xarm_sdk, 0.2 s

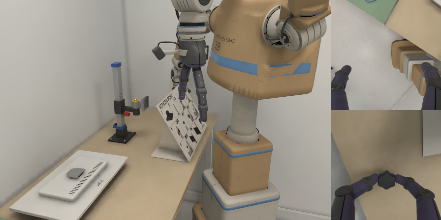R 81 -659 817, 1 0 -100, 72 69 1, 25, tips 0 -20 145, 0 22 146. L 350 347 1225, 0 0 -100, 0 -100 0, 126, tips 0 75 146, 0 -74 147. Base. Camera 558 925 1447, -23 -91 -36, -97 25 -3
right.set_servo_cartesian([81.4, -658.7, 816.9, 179.7, 0.3, 133.6])
right.set_gripper_position(171)
right.move_thumb(0.0, -19.8, 144.8)
right.move_index(0.0, 22.2, 145.6)
left.set_servo_cartesian([350.3, 346.6, 1225.5, -180.0, 0.1, 0.0])
left.set_gripper_position(850)
left.move_thumb(0.0, 74.6, 146.0)
left.move_index(0.0, -74.1, 146.5)
base.move(0.0, 0.0, 0.0)

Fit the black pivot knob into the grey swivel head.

right.set_servo_cartesian([91.0, -662.6, 835.3, 179.7, 0.2, 140.1])
right.set_gripper_position(70)
right.move_thumb(0.0, 10.2, 129.8)
right.move_index(0.0, -21.8, 120.6)
left.set_servo_cartesian([350.5, 346.5, 1225.5, -180.1, 0.1, 0.0])
base.move(-0.1, -0.2, 0.0)
